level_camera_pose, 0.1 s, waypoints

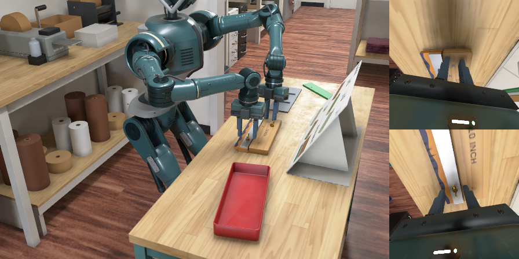R 168 712 1330, 0 100 0, 93 0 -36, 43. L 274 721 1484, -8 98 -20, 81 -5 -59, 22. Base. Camera 760, -1 46 89, 100 3 0
R542678583500600500593500464043 L569680621492598480581495441022 B500500500

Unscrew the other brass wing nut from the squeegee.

R542678582500600500594500465000 L569682621493598481581495441022
